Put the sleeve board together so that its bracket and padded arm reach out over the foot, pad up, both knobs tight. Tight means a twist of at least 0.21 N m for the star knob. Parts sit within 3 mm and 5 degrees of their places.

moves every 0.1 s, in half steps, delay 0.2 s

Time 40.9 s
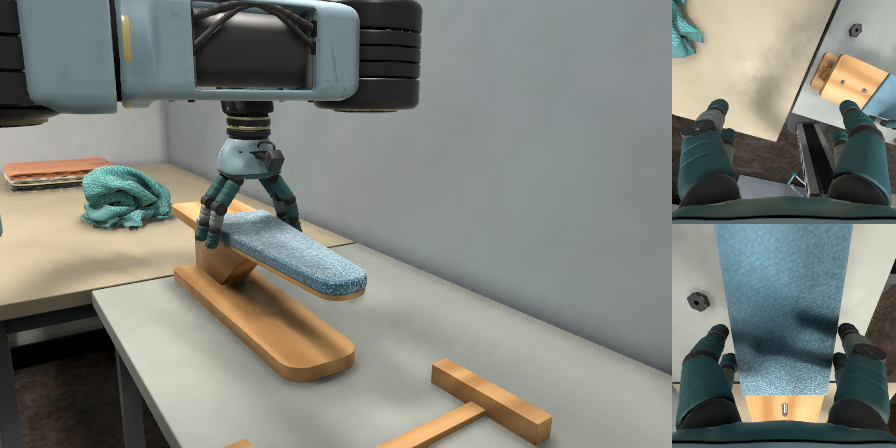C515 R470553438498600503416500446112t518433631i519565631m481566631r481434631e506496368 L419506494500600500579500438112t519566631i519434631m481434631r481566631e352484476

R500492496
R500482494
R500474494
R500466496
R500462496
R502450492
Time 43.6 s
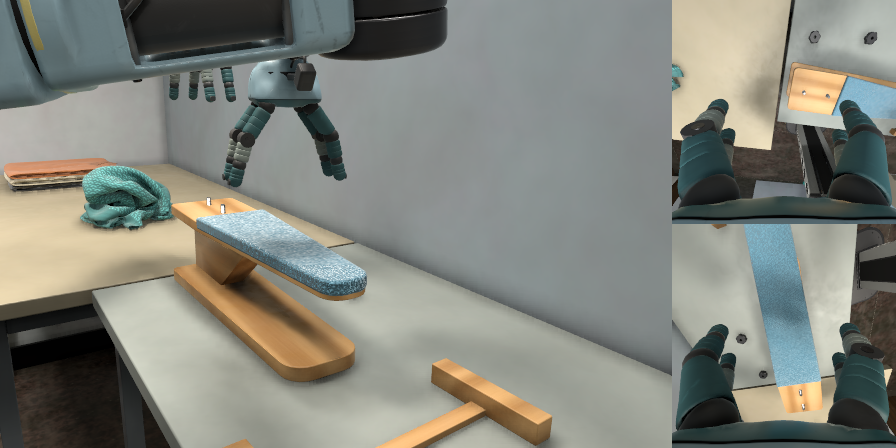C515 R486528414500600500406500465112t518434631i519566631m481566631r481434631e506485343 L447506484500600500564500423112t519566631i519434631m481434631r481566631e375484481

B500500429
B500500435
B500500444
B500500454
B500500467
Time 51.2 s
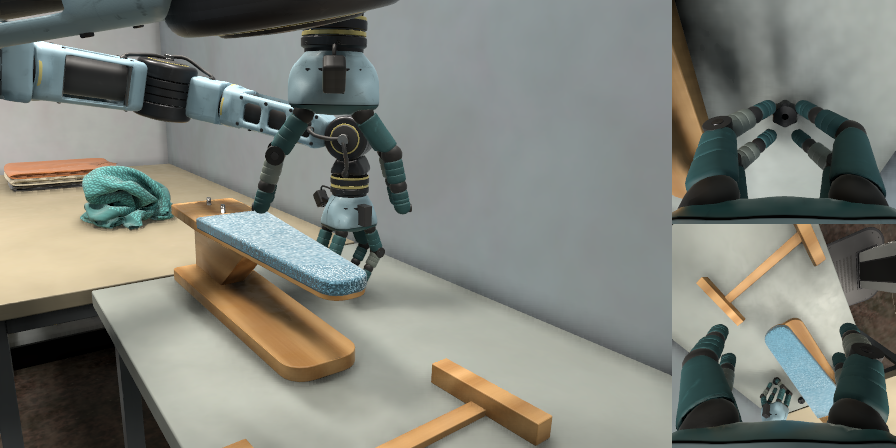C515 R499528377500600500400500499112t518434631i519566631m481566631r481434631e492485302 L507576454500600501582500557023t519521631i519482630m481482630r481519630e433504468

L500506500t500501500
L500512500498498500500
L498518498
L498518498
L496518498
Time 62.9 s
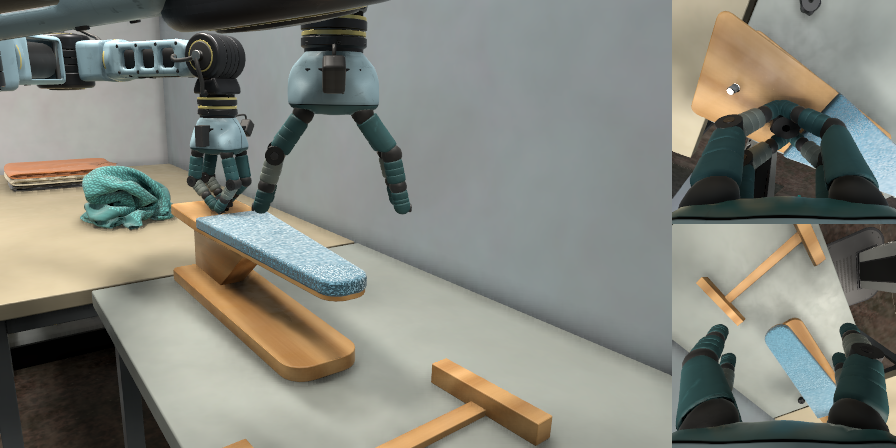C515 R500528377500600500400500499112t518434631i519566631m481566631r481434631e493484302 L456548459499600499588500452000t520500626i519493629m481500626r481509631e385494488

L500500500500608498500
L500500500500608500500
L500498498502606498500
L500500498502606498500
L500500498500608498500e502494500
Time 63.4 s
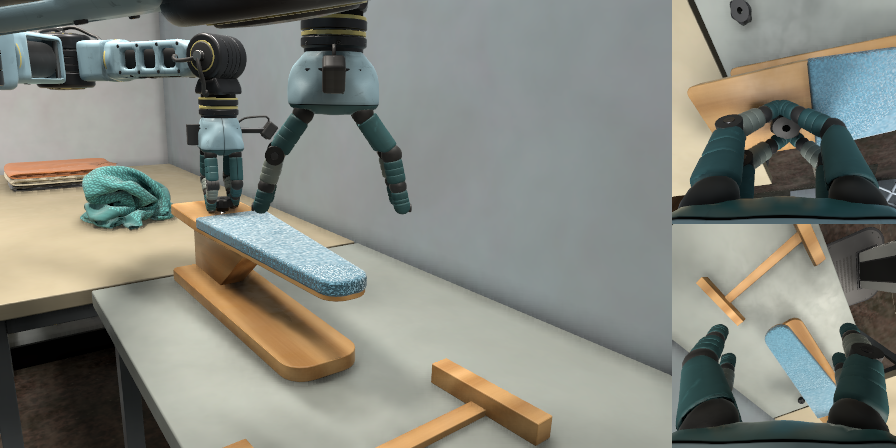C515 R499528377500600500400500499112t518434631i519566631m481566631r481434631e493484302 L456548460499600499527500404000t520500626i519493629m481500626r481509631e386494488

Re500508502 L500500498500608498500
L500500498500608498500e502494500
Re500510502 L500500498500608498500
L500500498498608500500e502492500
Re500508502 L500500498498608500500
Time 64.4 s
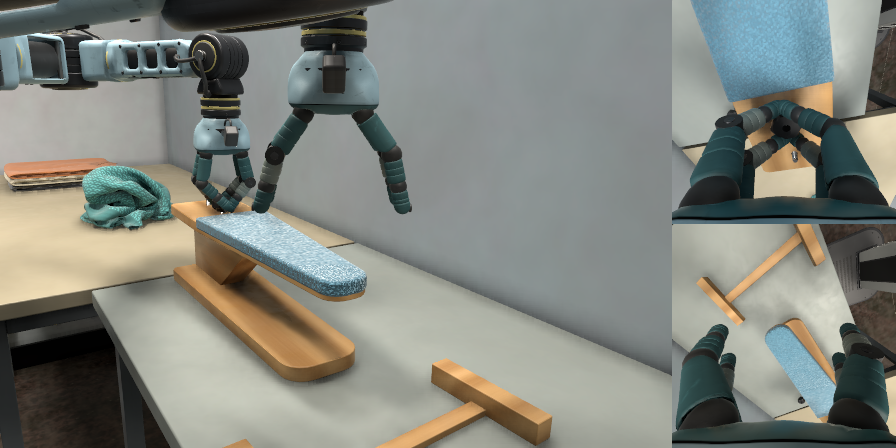C515 R499528377500600500400500499112t518434631i519566631m481566631r481434631e493484302 L457548459499600500404499473000t520500626i519493629m481500626r481510631e387494488

hold
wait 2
Lt499488492m500522484r500463475
Lt499495496i500523486m500514491r500472483
Lt499509502i500504497m500496501r500492495
Lt499519505i500489502m500482505r500508500
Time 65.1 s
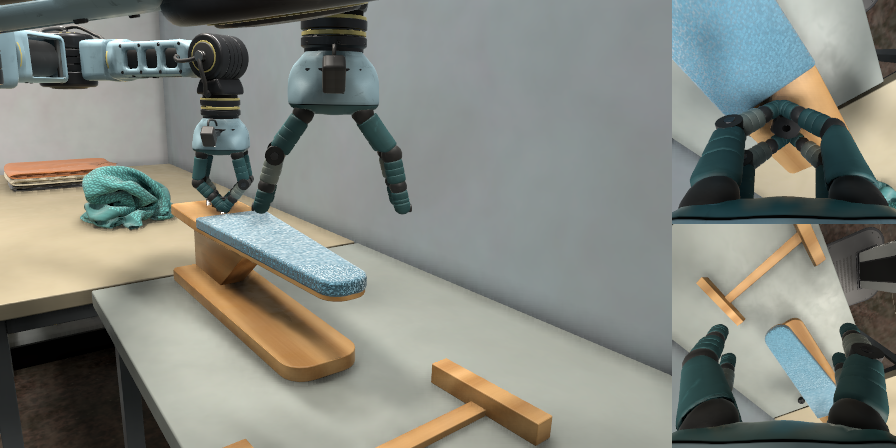C515 R499528377500600500400500499112t518434631i519566631m481566631r481434631e493484301 L457548459499600501400499504000t520500626i519493629m481500626r481509631e387493488

Lt499520505i500486502m500480505r500510500
Lt499520504i500484502m500478505r500511500
Lt498518504m500484503r500511501
Lt498513502i500491501m500495501r500510501
L498498496t499504500i500489501m500497500
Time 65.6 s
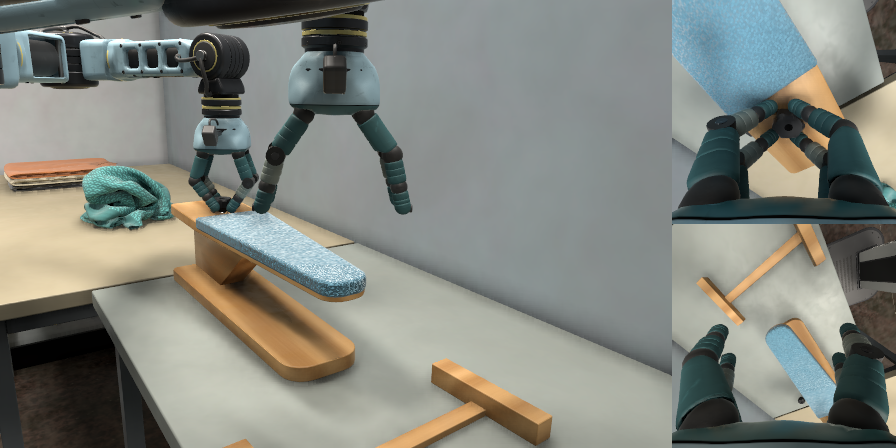C515 R500528377500600500400500499112t518434631i519566631m481566631r481434631e493484301 L458548459499600500400499504015t520516630i519484630m481484631r481515630e387493488

L498492496t500499499i500489501r500502500
L498486494t500497499i500489501
L498482494500486498500t500497500
L498484494502466498500
L498488496502428500500i500500501
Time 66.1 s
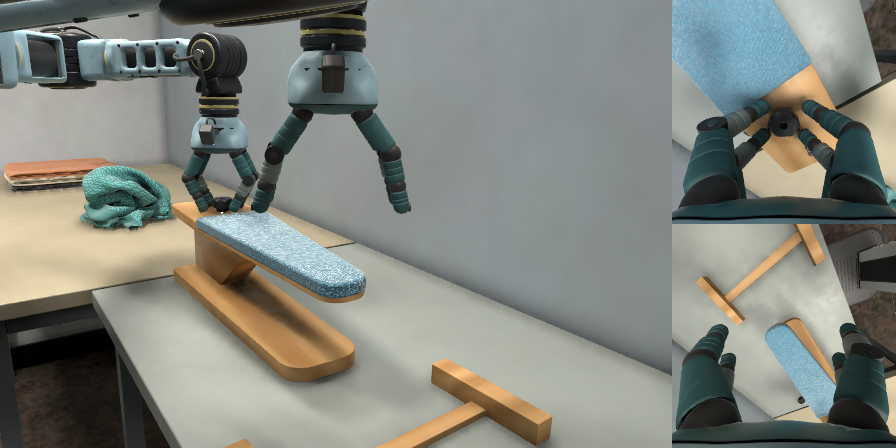C515 R499528377500600500400500498112t518434631i519566631m481566631r481434631e493484302 L456547459499600500400499504033t519526631i519477630m481476631r481524631e386493488

L498494498500394500500i500505500
L498496498500370500500i500506500
L500498498500362500500
L500498498500360500500
L500498498500358500500
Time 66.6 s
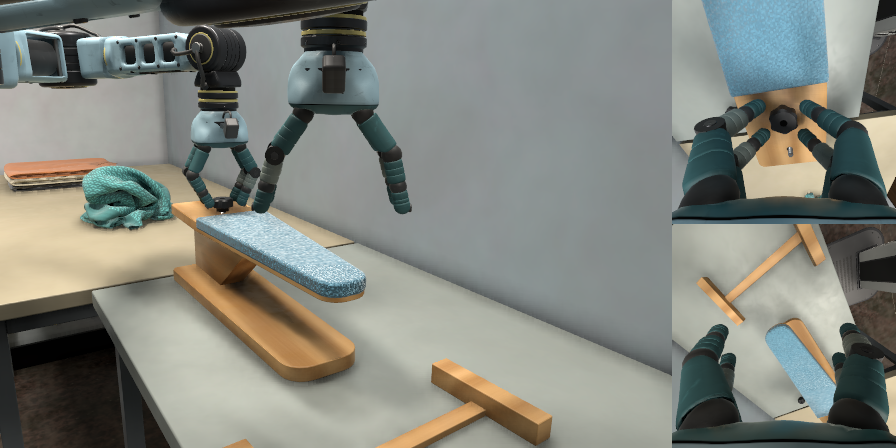C515 R499528377500600500400500499112t518434631i519566631m481566631r481434631e493484301 L457545459500600500412500452033t519524631i519474631m481476631r481524631e386493488

L498498498502358500500e502494500
L498498498502358500500
L498500498502358500500
L498500498500358498500
L500498498500358498500
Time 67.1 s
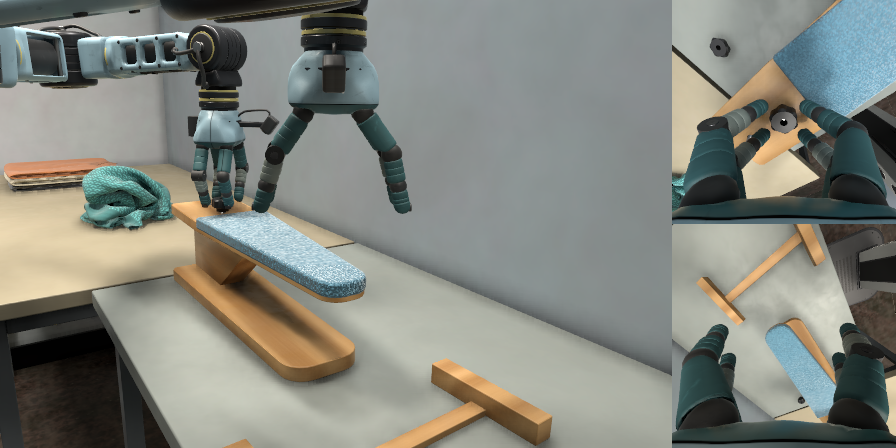C515 R499528377500600500400500499112t518434631i519566631m481566631r481434631e493484301 L457545459499600500496500400032t519524631i519476631m481476631r481524631e386493488

L498498498500360500500
L498498498500360500500
L498498498502360500500
L498498498502358500500e504496500
Re500506502 L498500498500358500500
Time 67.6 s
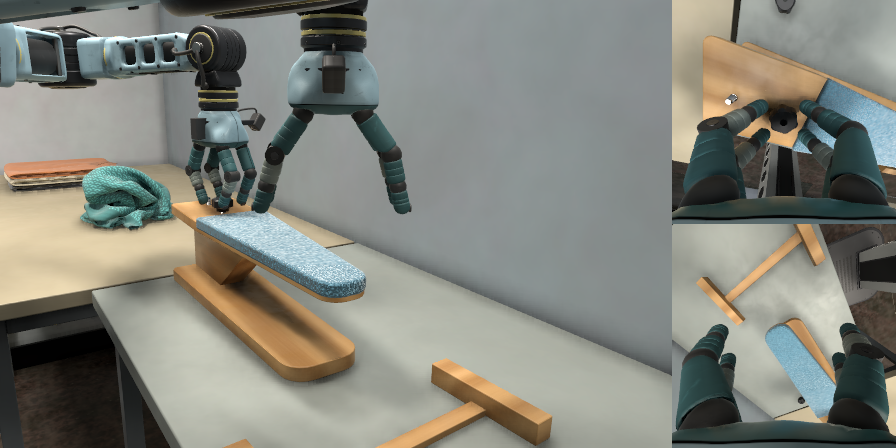C515 R499528377500600500400500499112t518434631i519566631m481566631r481434631e493484301 L457545459500600500584500445031t519524631i519476631m481476631r481524631e386493488

L498500498500358500500e504496500
L498500498500358500500
L500498498500358500500
L498500498500358500500
L498498498500360500500
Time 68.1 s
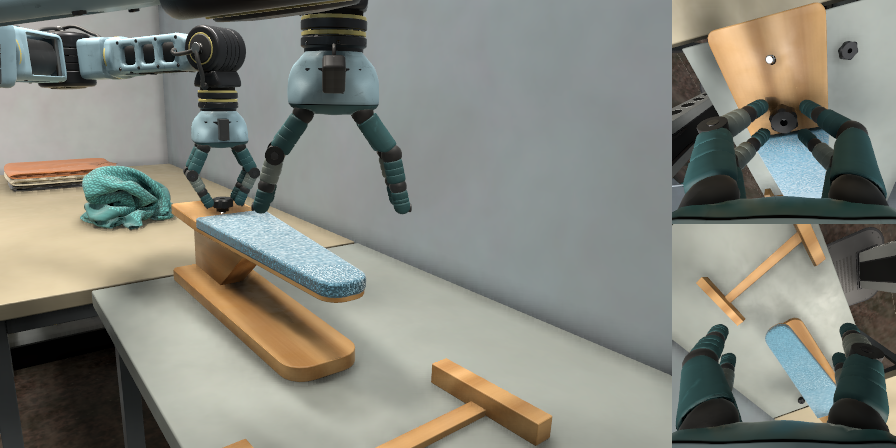C515 R499528377500600500400500499112t518434631i519566631m481566631r481434631e493484301 L457545459500600500590500544031t519524631i519476631m481476631r481524631e386493488

L498498498500360500500
L498498498500358500500
L498500498500364500500t500497500i500504500m500504500r500496500e504496500
Re500506502 L498502498500388500500t500494498i500509498m500509498r500492498
L498504498500420500500t500497500i500503500m500503500r500497500e502496500
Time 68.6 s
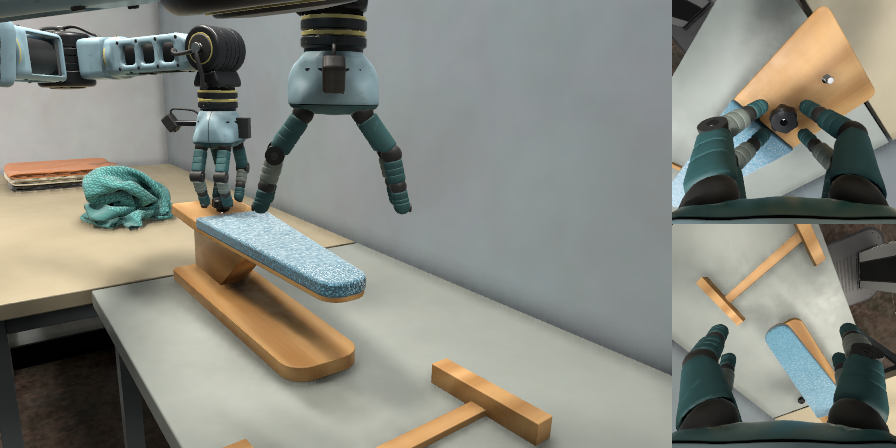C515 R499528377500600500400500499112t518434631i519566631m481566631r481434631e493483301 L457545459500600500508500600031t519524631i519476631m481476631r481524631e386493488

L498510498500456500500t500494498i500509497m500509497r500492498
L500512498500480500500t500501501i500498501m500498501r500501501
hold
hold
hold
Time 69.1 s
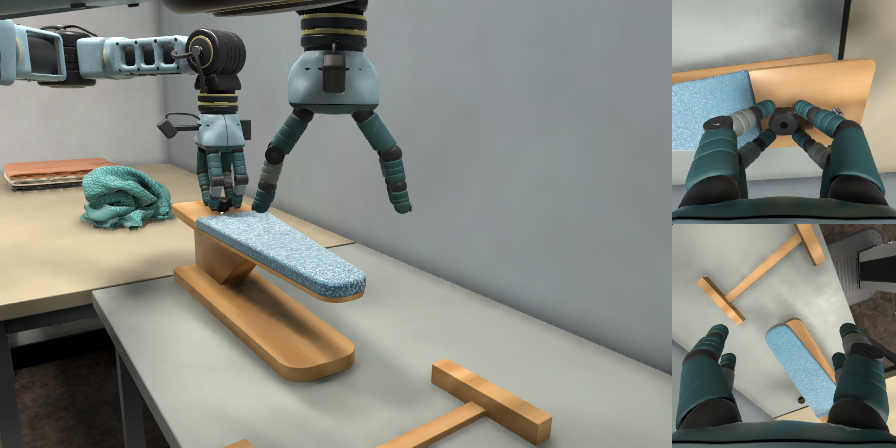C515 R499528377500600500400500499112t518434631i519566631m481566631r481434631e493483301 L457547459500600500454500589017t519517630i519484630m481484630r481517630e386493488

Lm500499500
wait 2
L498500498
Lt500495500i500506500m500505500r500495500
hold
Lt500495500i500506500m500505500r500495500
Lt500495500i500506500m500505500r500495500
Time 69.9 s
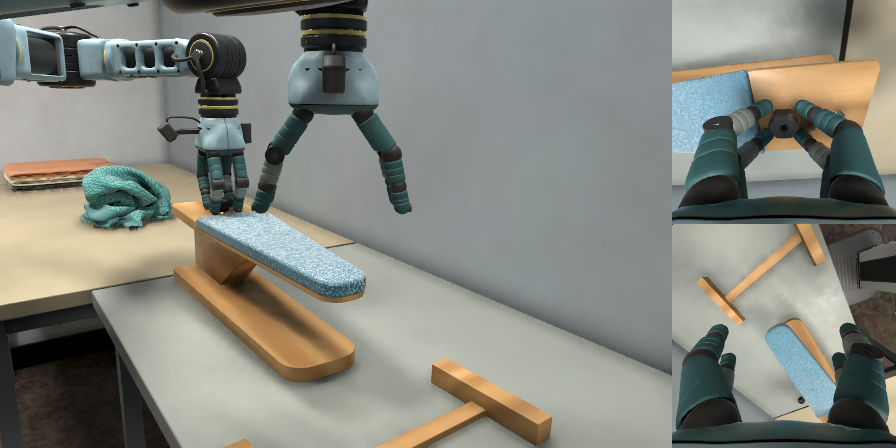C515 R499528377500600500400500499112t518434631i519566631m481566631r481434631e493483301 L457548459500600500454500589020t519518631i519482631m481482631r481518631e386493488

Lt500495500i500506500m500505500r500495500
Lt500497500i500501500m500505500r500498500
Lt500495498i500509496m500507497r500493497
Lt500486493i500523488m500521489r500479489
Lt500478488i500533480m500531481r500468481
Lt500483491i500526485m500525486r500475486
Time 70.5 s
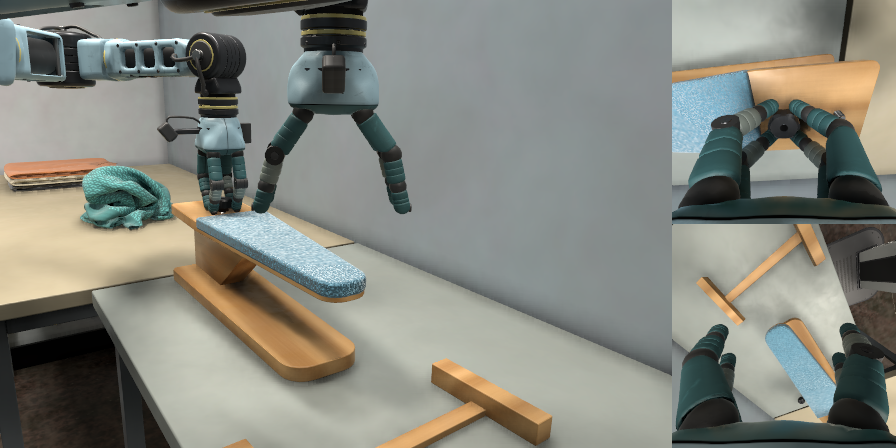C515 R499528377500600500400500499112t518434631i519566631m481566631r481434631e493483301 L457548459500600500454500589009t519512631i519487631m481487631r481513631e386493488

Li500525486
Lt499486493m500522488r500478488
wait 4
L496494498
hold
Lt498485493i500526485m501524487r501476487
Lt498483491i501529482m501527483r501473484
Lt498481490i501532479m501530481r501470481
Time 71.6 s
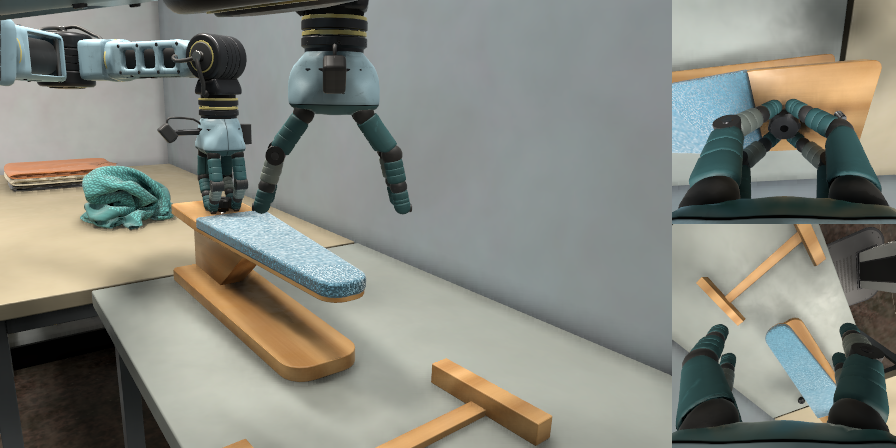C515 R500528377500600500400500499112t518434631i519566631m481566631r481434631e493483301 L457548459500600500454500589002t520509629i519490630m481491630r481509630e386493488

Lt498480488i501533477m501531478r501469479
Lm501531479r501470480
L498494498500522500500t499480488r500469479
L498494498500560500500
L498494498500594500500
L496492498500614500500
L496492498500622500500
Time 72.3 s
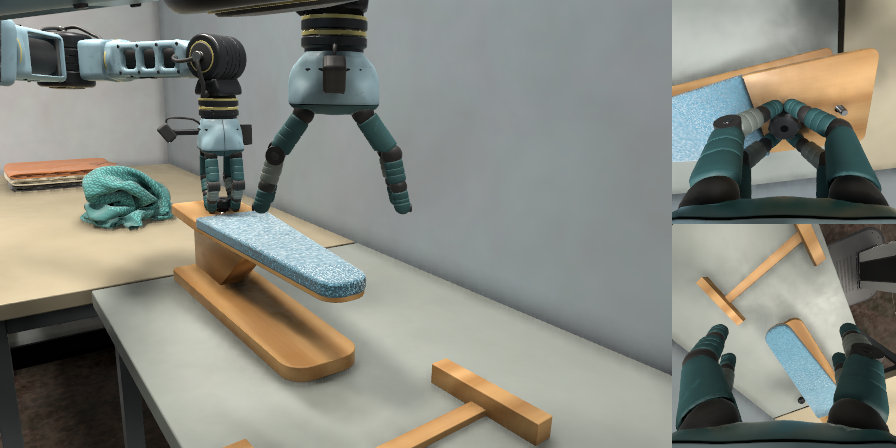C515 R500528377500600500400500499112t518434631i519566631m481566631r481434631e493483301 L457548459500600500471500596000t521507629i519491630m481492630r481509629e386493488

L496492498502624500500t498486491
L498492498502624500500
L498494498502624500500
L498494498500624500500
L498494498500624500500e504494500
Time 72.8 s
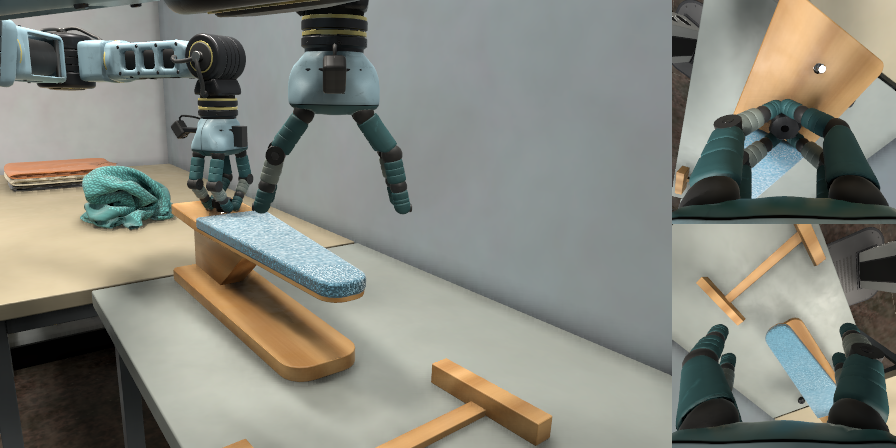C515 R500528377500600500400500499112t518434631i519566631m481566631r481434631e493483301 L456548459500600500555500584000t521503627i519492630m481492629r481509630e385494488

L498494498502624500500
L498494498502624500500
L498494496502624500500
L498494496500624500500
L498494496500624498500
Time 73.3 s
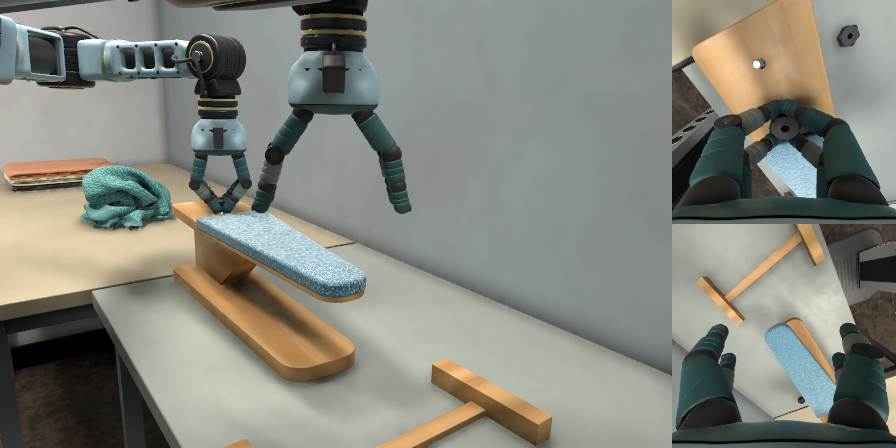C515 R499528377500600500400500499112t518434631i519566631m481566631r481434631e493483301 L456548459499600500600501509000t521503627i519492630m481492629r481509630e386493488

L498494496500624498500
L496494496500624498500
L496494496502622498500
L496494496500622498500
L498494496500624498500
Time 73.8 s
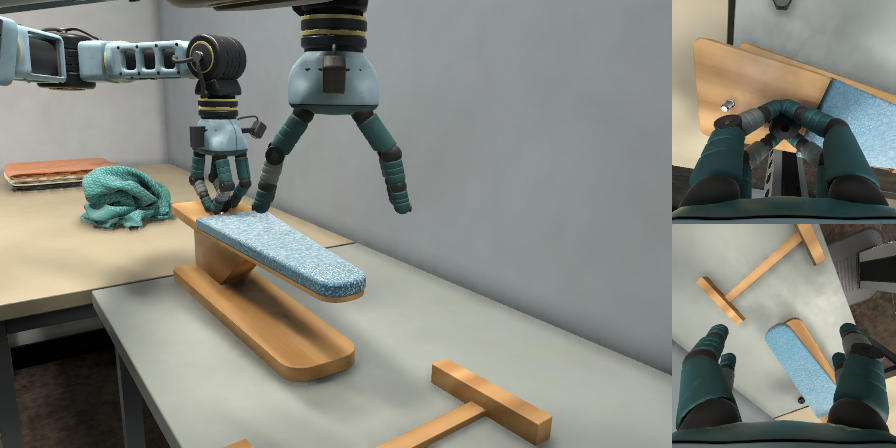C515 R499528377500600500400500499112t518434631i519566631m481566631r481434631e493483301 L456548459499600500568500427000t521503626i519492630m481492629r481509630e386494488

L498494496500624500500e502494500
Re500504504 L498494496500624500500
L498494496500624500500e502494500
Re500508504 L496494496500624500500
L496494496500624498500e500490500
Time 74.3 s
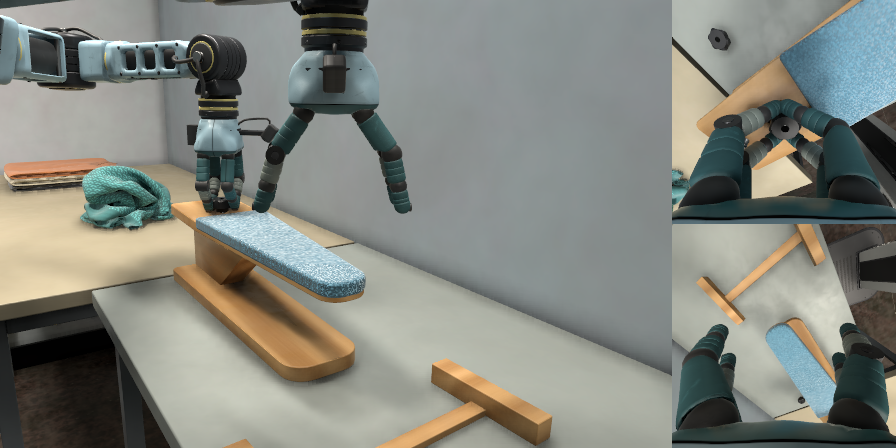C515 R500528377500600500400500499112t518434631i519566631m481566631r481434631e493482301 L456548459499600500486500401000t521503626i519492630m481492629r481509630e386494488

L496494496498622500500
L496494496498602500500
L496494496498564500500
hold
hold
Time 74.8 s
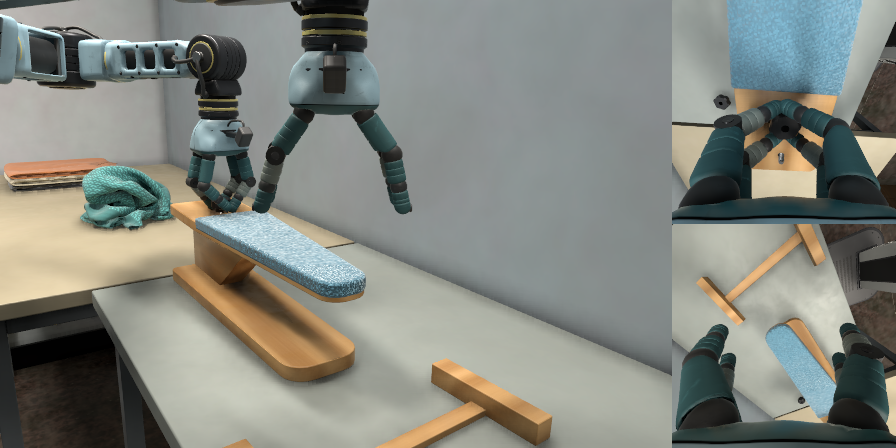C515 R500528377500600500400500499112t518434631i519566631m481566631r481434631e493482301 L456548459500600500417500445000t521503626i519492630m481492629r481509630e386493488

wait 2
Lt498487493i500531479m500529480r500470480
Lt498493496i500522486m500521487r500478487
Lt498506502i500504497m500503497r500495497
Lt498515504i500490501m500490501r500509501
Lt498517504i500488501m500488501r500510501
Lt498517504i500488502m500488502r500511502
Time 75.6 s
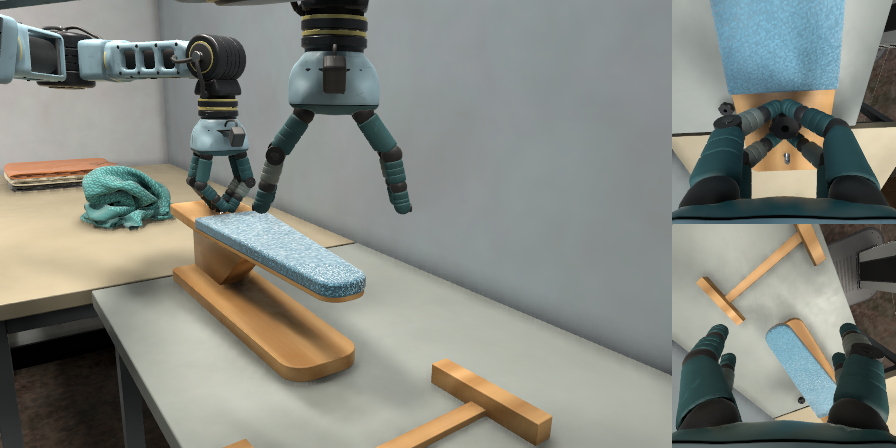C515 R500528377500600500400500499112t518434631i519566631m481566631r481434631e493482301 L456548459500600500413500451000t521504627i519491630m481492630r481510630e385493488

Lt497515503i500493501m500493501r500508501
Lt497513503i500498501m500498501r500506501
Lt498516502i500497500m500494501r500510500
L494494496t497515501i500496500m500493501r500510500
L494488496500496500500t497512500m500492501r500510500
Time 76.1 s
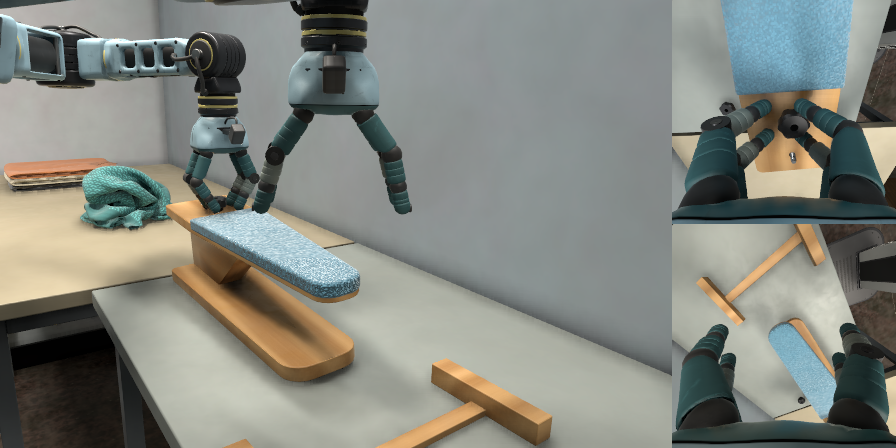C515 R500528377500600500400500499112t518434631i519566631m481566631r481434631e493482301 L457547459500600500413500451023t520519631i519479631m481481630r481520631e385493488

L498482496500484500500t500497499i500498500m500498500r500501500
L498484498500464500500t501492500r500496500
L498490498500428500500t501492500
L498494498500396500500m500501500
L498498498500374500500r500498500
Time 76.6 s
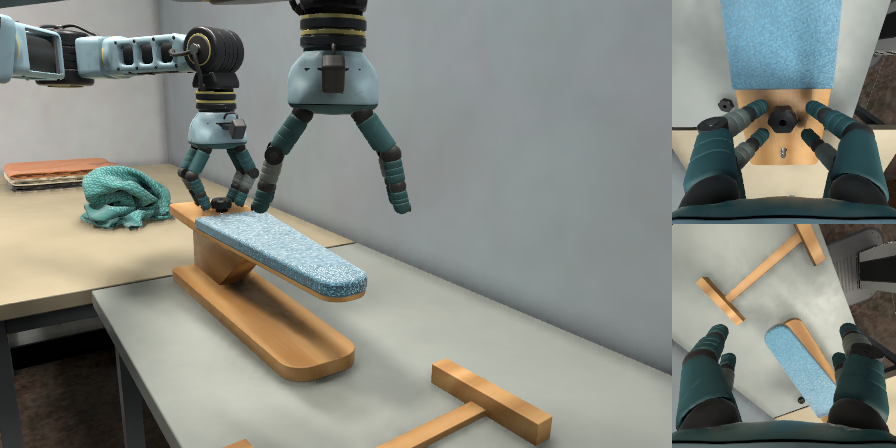C515 R499528377500600500400500499112t518434631i519566631m481566631r481434631e493482301 L456545459500600500417500444036t518528631i519476631m481475631r481527631e385493488

L498498498500364500500
L498498498502362500500
L498498498502360500500
L498498498500360500500
L498500498500360500500e502496500
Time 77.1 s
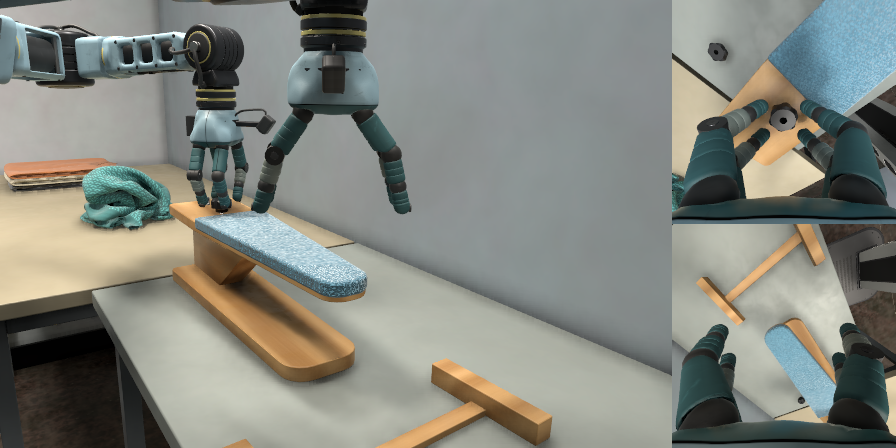C515 R499528377500600500400500499112t518434631i519566631m481566631r481434631e493482301 L456545459500600500489500401032t518524632i519476631m481476631r481524631e385493488

L498498498500362500500
L500498498500362500500
L500498498500362500500
L500498498502360500500
L498498498502360500500
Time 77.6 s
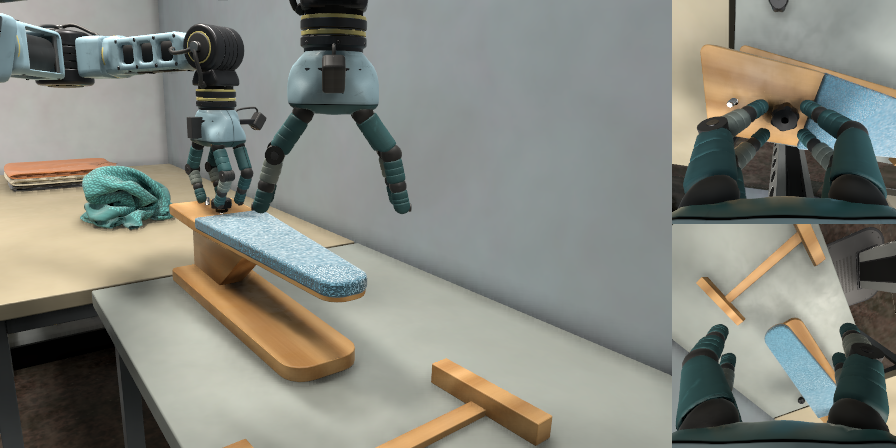C515 R499528377500600500400500499112t518434631i519566631m481566631r481434631e493482301 L456545459500600500578500438032t518524632i519476631m481476631r481524631e385493488

L498498498502360500500
L498498498500362500500
L498498496500362500500
L498500496500362500500
L500498496500360500500
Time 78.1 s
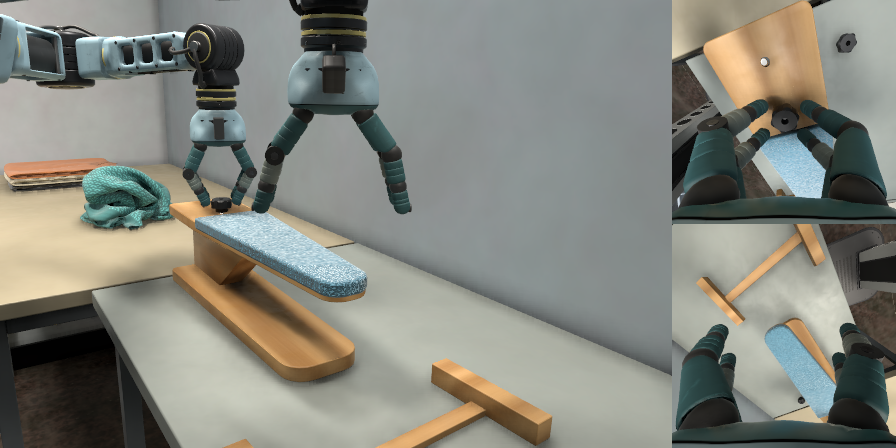C515 R499528377500600500400500499112t518434631i519566631m481566631r481434631e493482301 L456545459500600500594500534032t518524632i519476631m481476631r481524631e385493488

L500498498500360500500
L500498498500360500500
L498500498500362500500
L498500498500366500500t500498500i500501500m500501500r500499500
L498502498500390500500t500493498i500509498m500509498r500491498
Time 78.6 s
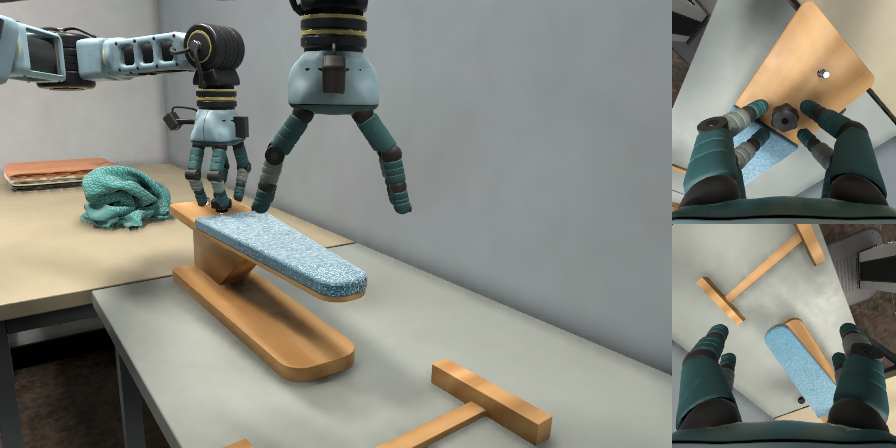C515 R499528377500600500400500499112t518434631i519566631m481566631r481434631e493482301 L456545458500600500520500598032t518524632i519476631m481476631r481524631e386494488

L498506500500422500500t500496500i500504500m500504500r500497500
L498510500500456500500t500492498i500511497m500511497r500489497
L498514500t500501501i500499501m500499501r500501501
L498512498
Lm500496501
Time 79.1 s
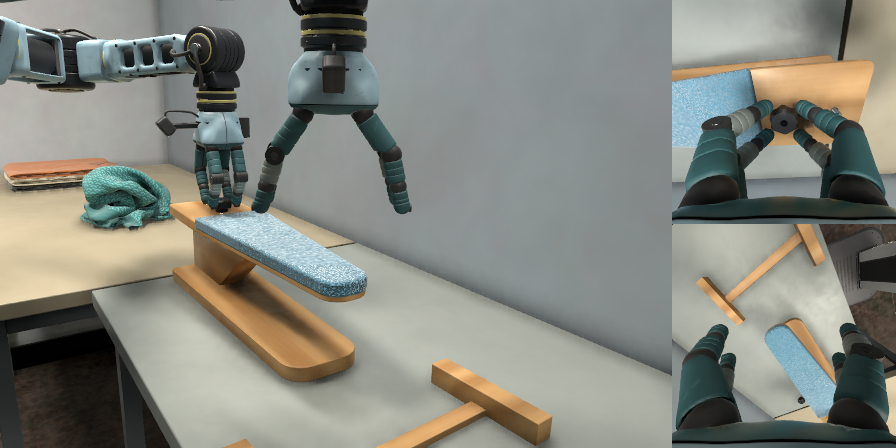C515 R499528377500600500400500499112t518434631i519566631m481566631r481434631e493482301 L456546459500600500450500587020t518519631i519482630m481482630r481518630e385495488

Lt500501500
Li500499500
hold
hold
hold
hold
L500500498
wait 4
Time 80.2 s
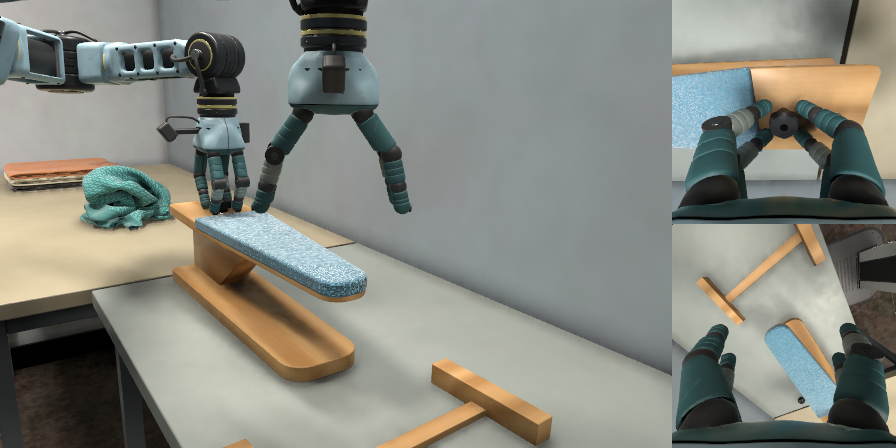C515 R499528377500600500400500499112t518434631i519566631m481566631r481434631e493482301 L456548459500600500448500585024t518520631i519480631m481480631r481520631e385495488

Lt500495500i500505500m500505500r500495500
L498498498
Lt500495500i500505500r500495500
Lt500495500i500505500m500505500r500495500
Lt500495500i500505500m500505500r500495500
Lt500495500i500505500r500499500
Lt500495498i500508497m500507497r500492497
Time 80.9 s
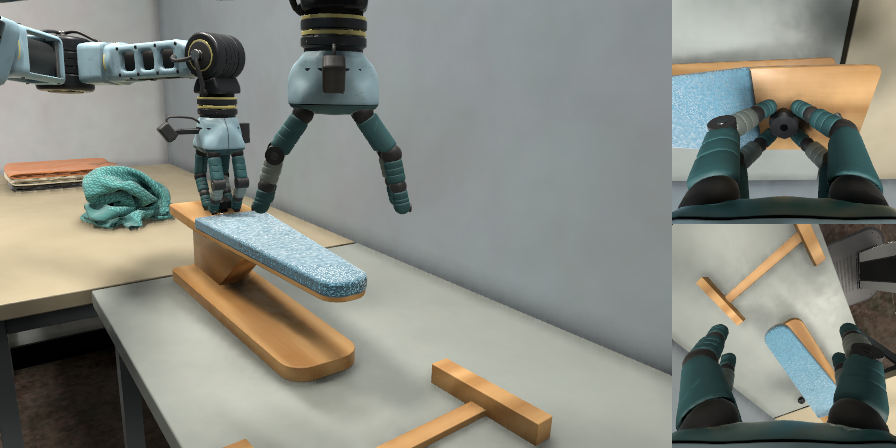C515 R499528377500600500400500499112t518434631i519566631m481566631r481434631e493482301 L456548459500600500448500585013t518514631i519485631m481485631r481515631e385495488

Lt500486493i500521489m500521490r500477489
Lt500478487i500532479m500532480r500466479
Lt500478486i500533477m500534477r500465476
L498496496500502500500t500479488i500532479m500534478r500466477
L498496496500512500500t499480489i500531479m500532479r500468478
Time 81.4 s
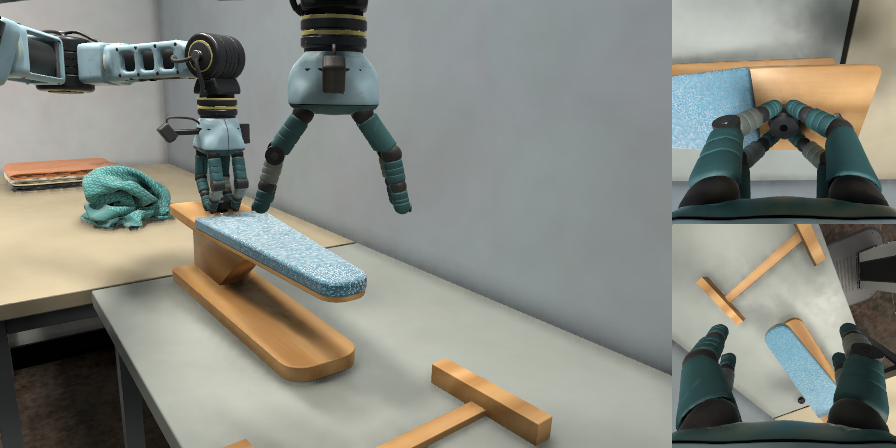C515 R499528377500600500400500499112t518434631i519566631m481566631r481434631e493482301 L456548459500600500448500585001t519508629i519491630m481490630r481509630e385495488

L498498498500526500500
L496498498500558500500t498486492
L496496498500590500500
L498496498500612502500
L498496498502620502500
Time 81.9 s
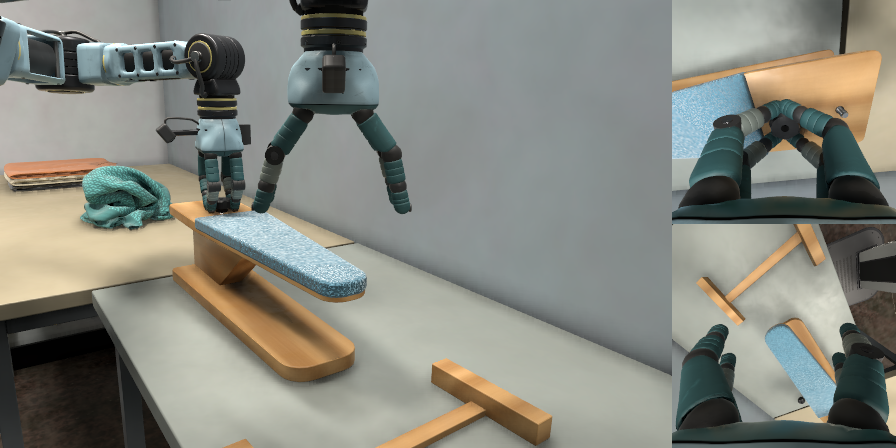C515 R499528377500600500400500499112t518434631i519566631m481566631r481434631e493482301 L456548458500600500466500594000t521502626i519492629m481492629r481509630e385495488

L498496500502622500500
L498496500500622500500
L498496500500622500500
L498496500500622500500
L498496498502622500500
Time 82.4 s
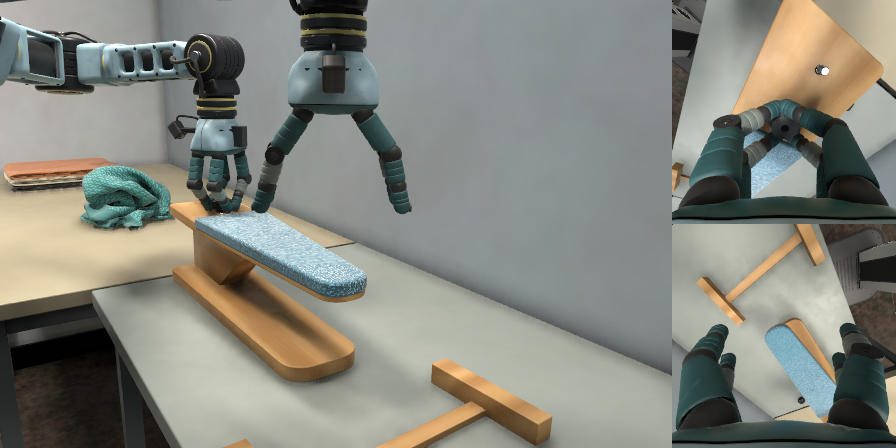C515 R499528377500600500400500499112t518434631i519566631m481566631r481434631e493482301 L456548458500600500550500586000t521502626i519492629m481492629r481509630e385495488

L498496498502622500500
L500496498502622500500
L500496498500622500500
L498496498500622500500
L498496496500622500500
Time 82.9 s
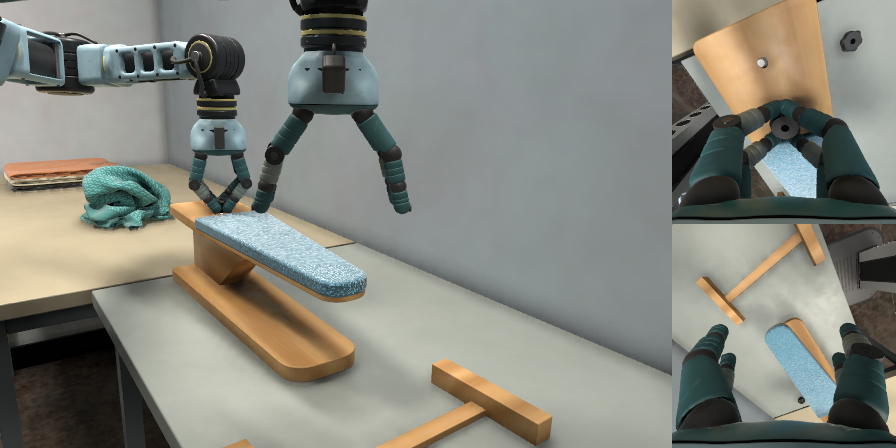C515 R499528377500600500400500499112t518434631i519566631m481566631r481434631e493482301 L456548459500600500599501515000t521501626i519492629m481492629r481509630e385496488

L498496496502622498500
L498496496500622498500
L498496496500624498500
L498496494500624500500
L498496494500624498500
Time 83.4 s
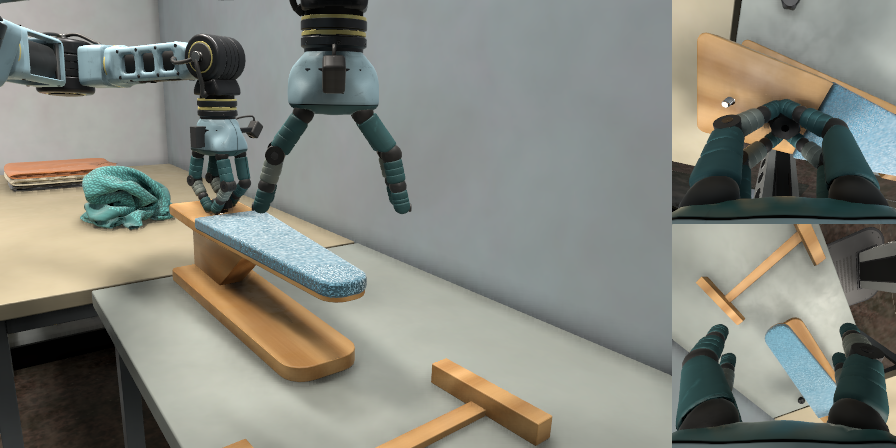C515 R499528377500600500400500499112t518434631i519566631m481566631r481434631e493482301 L456548459500600500574500433000t521501626i519492629m481492629r481509630e385496488

L498496494500622498500
L498496494500622498500
L498498496500622500500
L498498496500622500500
L498498496500622500500
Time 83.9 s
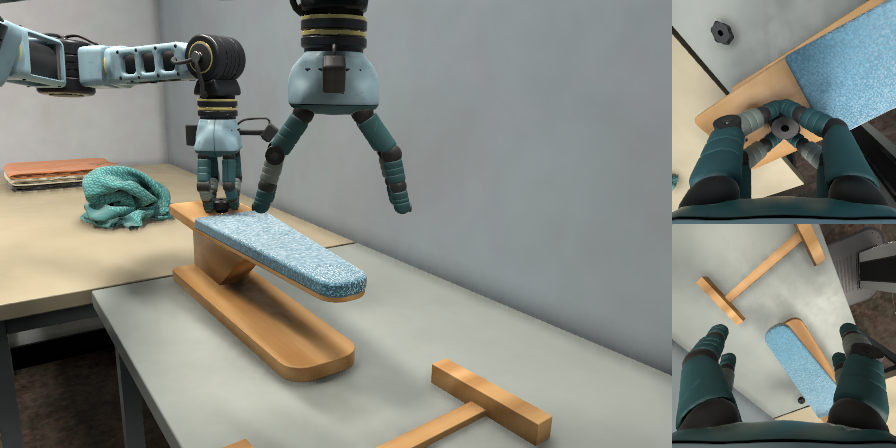C515 R499528377500600500400500499112t518434631i519566631m481566631r481434631e493482301 L456548459500600500494500400000t521501626i519492629m481492629r481509630e385496488

L496496496498622500500
L496496496498616500500
L496496496498584500500
hold
hold
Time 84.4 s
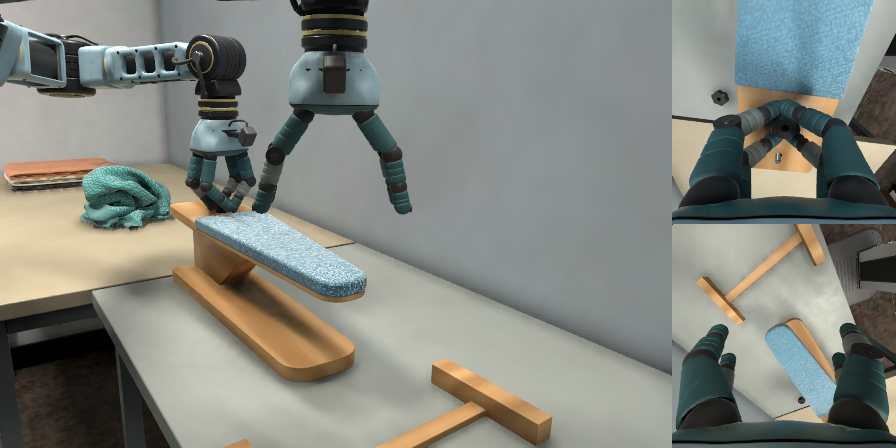C515 R500528377500600500400500499112t518434631i519566631m481566631r481434631e493482301 L456548459500600500420500440000t521501626i519492629m481492629r481509630e386497488

L496496496500504500500
hold
hold
L496494496t499490494i500528482m500527482r500470481
Lt499499499i500515492m500515492r500483491
L496492496t499510503i500498500m500499500r500500499
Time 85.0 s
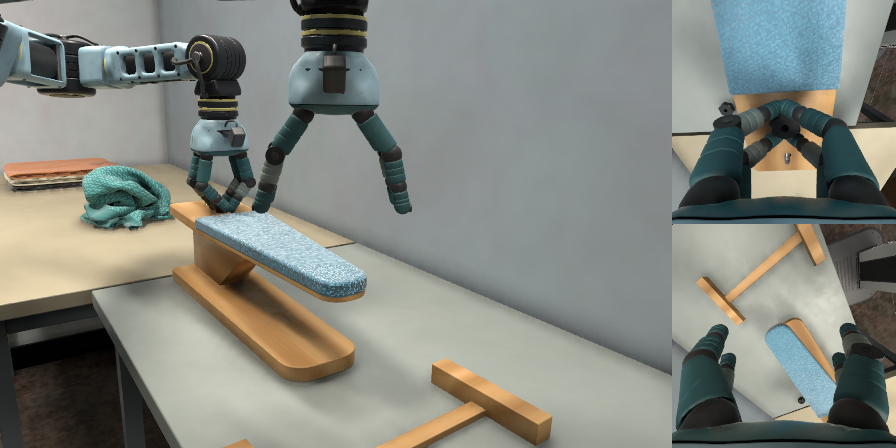C515 R500528377500600500400500499112t518434631i519566631m481566631r481434631e493482301 L456548459500600501413500451000t521501626i519492629m481492629r481509630e386497488

Lt499514505i500492502m500493502r500506501
Lt498514504i500492502m500492502r500505501
Lt498513504i500492502m500492502r500505501
Lt497505501
Lt499505500i500491500m500492500r500507500
L500496498t500502500i500495500m500496500r500505500
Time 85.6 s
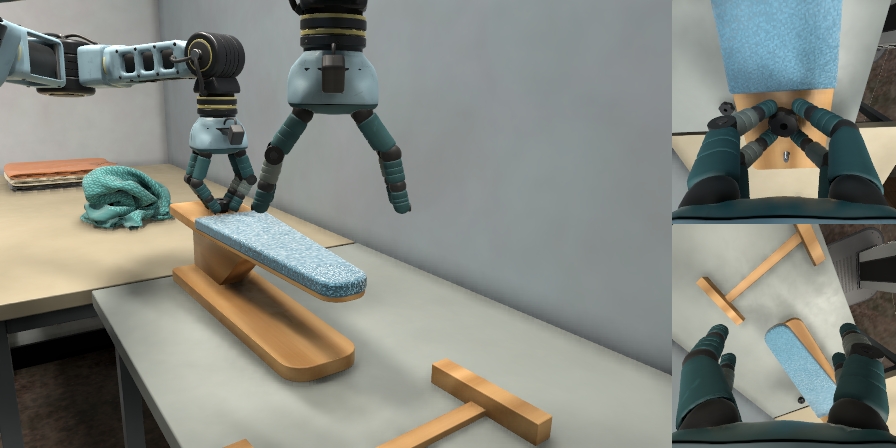C515 R499528377500600500400500499112t518434631i519566631m481566631r481434631e493482301 L456547459500600500413500451016t520517631i519484631m481485631r481515631e386496488

L498492498500498500500t500504500i500495500m500496500r500505500
L498486498500484500500t500503500m500497500r500504500
L498486500500464500500
L498488500500428500500
L500492500500396500500
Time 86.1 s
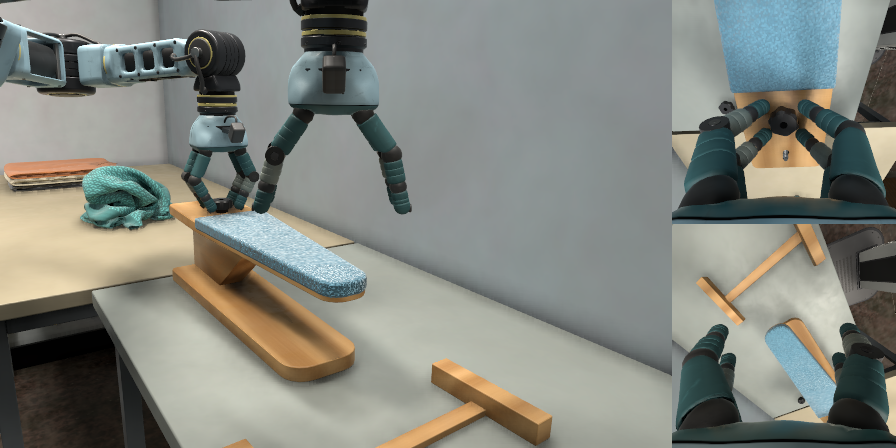C515 R499528377500600500400500499112t518434631i519566631m481566631r481434631e493482301 L456546459500600500414500449029t519522632i519477631m481478632r481522631e386496488

L498496498500374500500
L498498498500364500500
L498500496502362500500
L498500498502360500500
L498498498502362500500
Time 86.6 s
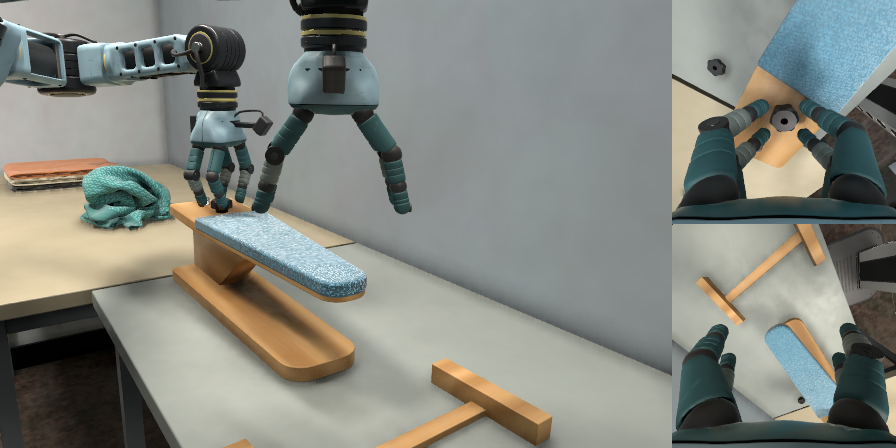C515 R499528377500600500400500499112t518434631i519566631m481566631r481434631e493482301 L456545459500600500469500405031t519524631i519476631m481476632r481524631e386496488

L498498498500362498500
L498498498500362498500
L498498496500360500500e504496500
L498498496500360500500
L498498498500360500500
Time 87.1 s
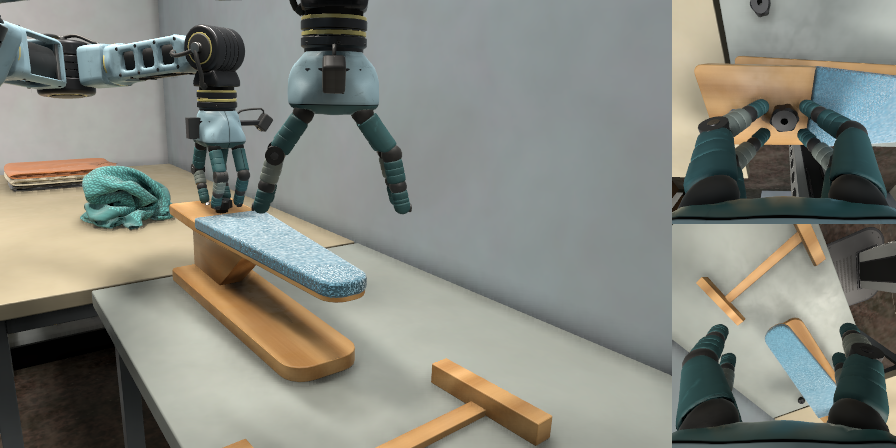C515 R499528377500600500400500499112t518434631i519566631m481566631r481434631e493482301 L456545459500600500564500423031t519524631i519476631m481476632r481524631e385497488

L498498498500362500500
L498498498500362500500
L498498498500362502500
L498498496500360502500
L498498496500360500500
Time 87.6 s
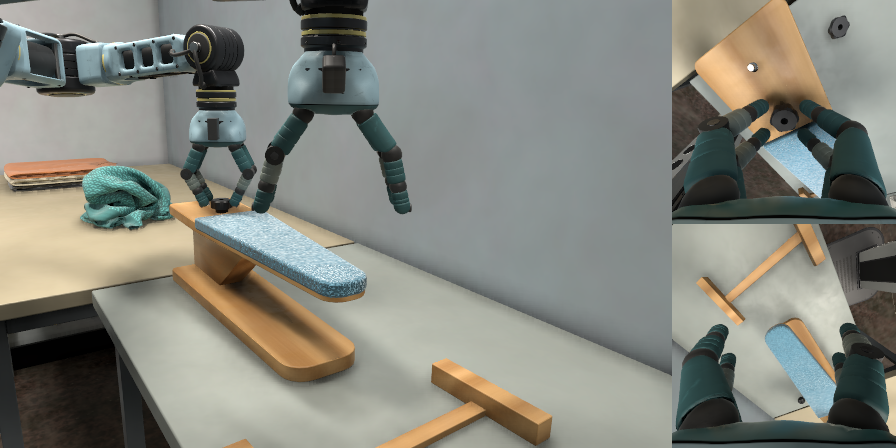C515 R499528377500600500400500499112t518434631i519566631m481566631r481434631e493482301 L456545459500600500599500514031t519524631i519476631m481476632r481524631e385496488

L498498498502360500500
L498500498502362500500
L500500498500362500500
L500500498500362500500
L500498498500366500500t500499500i500501500m500502500r500499500e504496500
